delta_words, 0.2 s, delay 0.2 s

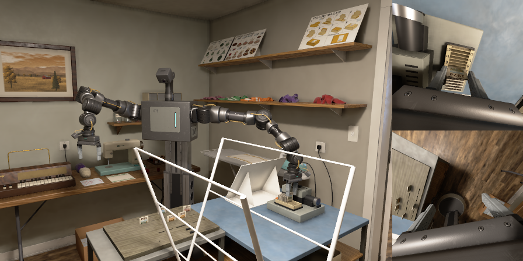R -588 357 1504, 0 100 0, -95 0 30, 110. L 545 575 1533, -6 100 -4, -83 -7 -56, 49. Base. Camera 1502, 0 14 99, 100 0 0

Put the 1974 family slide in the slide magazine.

R right 0 L down 8 tipaway 0 close 4 B500500500
